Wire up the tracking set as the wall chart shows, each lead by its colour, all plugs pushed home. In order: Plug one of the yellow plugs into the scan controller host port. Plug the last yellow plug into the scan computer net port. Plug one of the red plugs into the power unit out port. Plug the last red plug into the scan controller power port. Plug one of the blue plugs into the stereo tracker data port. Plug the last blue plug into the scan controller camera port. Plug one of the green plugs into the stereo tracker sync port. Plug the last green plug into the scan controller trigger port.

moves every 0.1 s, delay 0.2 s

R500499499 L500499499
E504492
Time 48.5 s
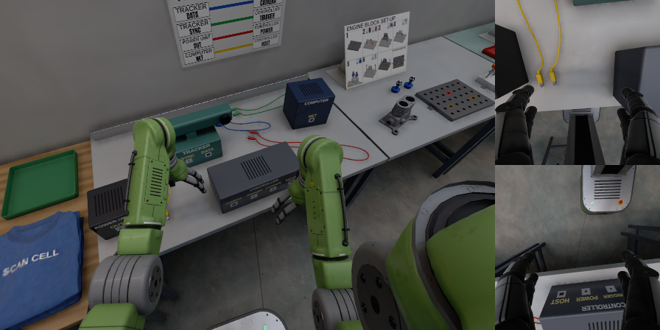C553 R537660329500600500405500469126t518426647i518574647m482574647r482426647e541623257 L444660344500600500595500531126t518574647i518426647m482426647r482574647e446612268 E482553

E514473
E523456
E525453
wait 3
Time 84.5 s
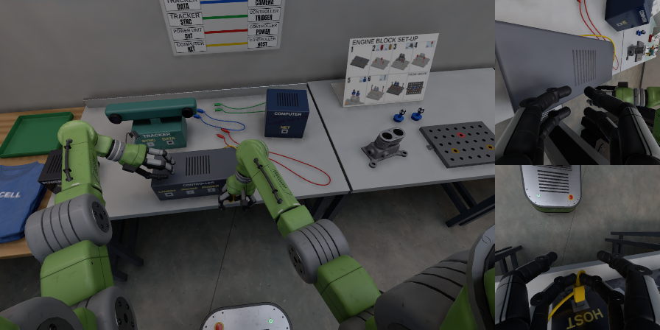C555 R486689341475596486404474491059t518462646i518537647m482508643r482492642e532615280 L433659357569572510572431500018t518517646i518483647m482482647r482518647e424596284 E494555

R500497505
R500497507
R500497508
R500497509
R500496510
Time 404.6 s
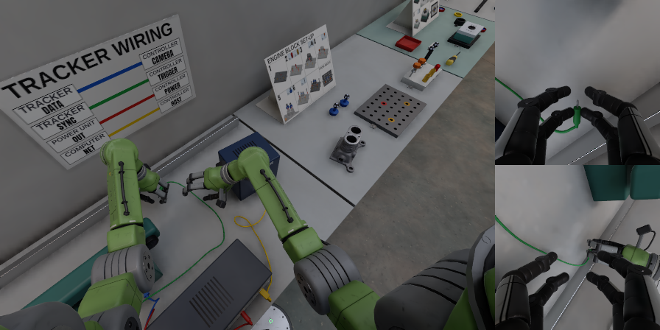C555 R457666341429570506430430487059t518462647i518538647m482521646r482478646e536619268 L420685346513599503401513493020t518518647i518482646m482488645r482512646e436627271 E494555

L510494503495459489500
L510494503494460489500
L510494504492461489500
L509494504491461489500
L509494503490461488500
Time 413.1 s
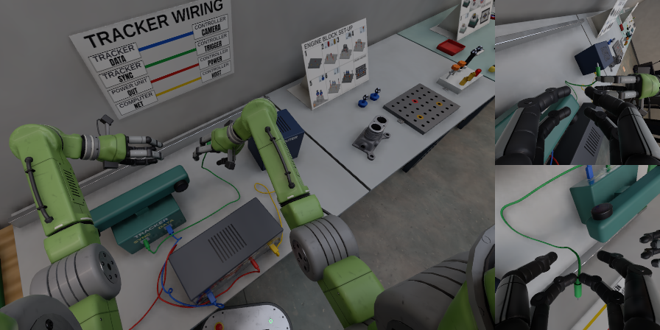C555 R469644360442579516419444483059t518462647i518538647m482508644r482491644e533609276 L432633353567563539572433484020t518518647i518482646m482482647r482518647e431603258 E494555

B424499551
B424499551
B425500550
B428500548
B431500547
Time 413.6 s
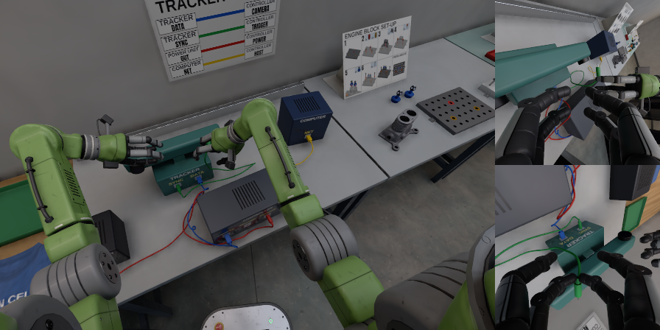C555 R469644361442579516419444482059t518462647i518538647m482508644r482491644e533609277 L432633353567563539572433484020t518518647i518482646m482482647r482518647e431603259 E494555

B435500544
B440501541
B445501537
B452501533
B459501527
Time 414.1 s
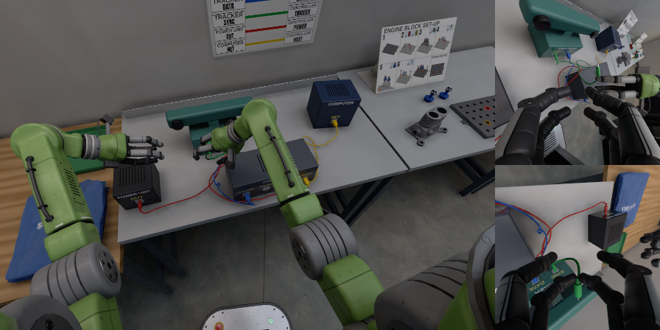C555 R468644361441579517419444482059t518462647i518538647m482508643r482491644e533609279 L432633354567563539572433484020t518518647i518482646m482482647r482518647e430603261 E494555

B467500522
B475500517
B483500512
hold
hold
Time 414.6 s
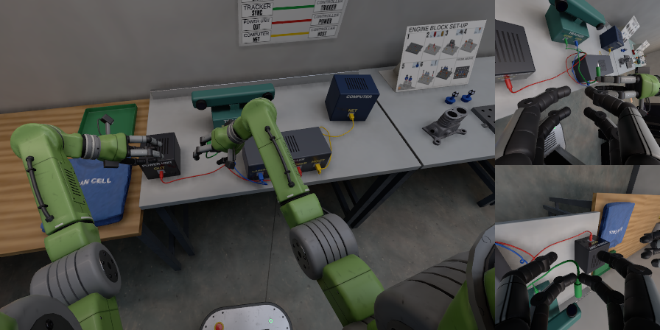C555 R468644362441579517419444482059t518462647i518538647m482508643r482491644e533609281 L432632354567563539572433484020t518518647i518482646m482482647r482518647e430603264 E494555

hold
hold
hold
hold
hold
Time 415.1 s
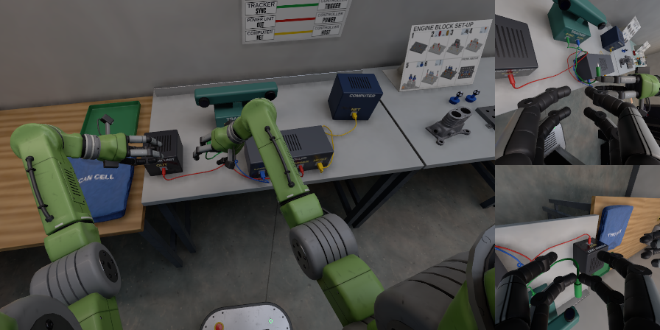C555 R468645361441579516419444483059t518462647i518538647m482508643r482491644e533609279 L432633353567563539572433484020t518518647i518482646m482482647r482518647e431603263 E494555

hold
R515506496500500497500
R530515492499500494500
R542521487498500491500
R547523483498500488500
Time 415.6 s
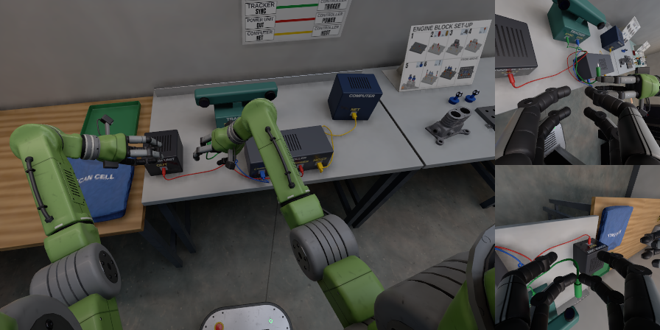C555 R472646360444581516418446483059t518462647i518538647m482508643r482491644e535610278 L432633353567563539572433484020t518518647i518482646m482482647r482518647e431603264 E494555

R551524482498500486500
R551525482497499485500
R550526483497499484500
R550527485497500483500
R550529489497500482500
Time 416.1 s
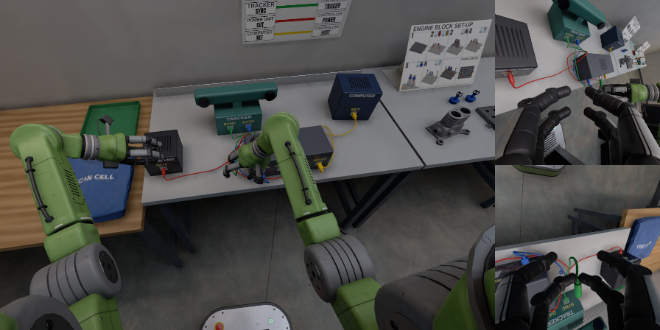C555 R496659352462592513408464484059t518462647i518538647m482508643r482491644e540612269 L432633353567563539572433484020t518518647i518482646m482482647r482518647e430603264 E494555

R549531494497500483500
R548533499497500484500
R547534502497500486500
R540530503498500489500
R532524502499500492500
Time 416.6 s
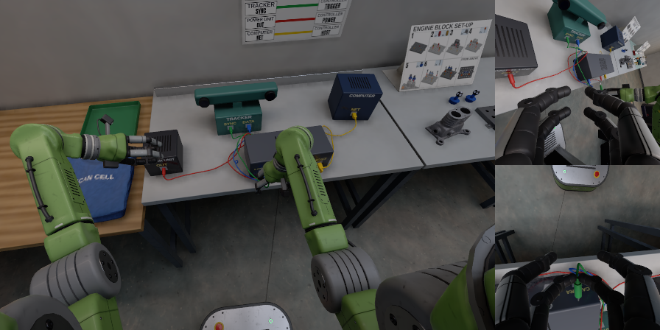C555 R522675349489599508402490485059t518462647i518538647m482508643r482491644e543616268 L432633353567563539572433484020t518518647i518482646m482482647r482518647e430603264 E494555

R519514501500500495500
hold
hold
hold
hold
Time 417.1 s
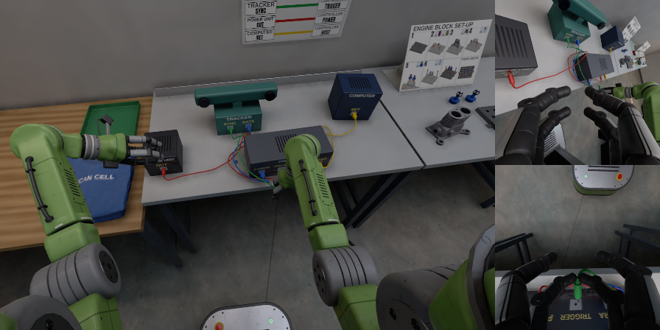C555 R533683350498600506401499485059t518462647i518538647m482508643r482491644e543618269 L432633353567563539572433484020t518518647i518482646m482482647r482518647e430603263 E494555

hold
hold
hold
hold
hold
hold
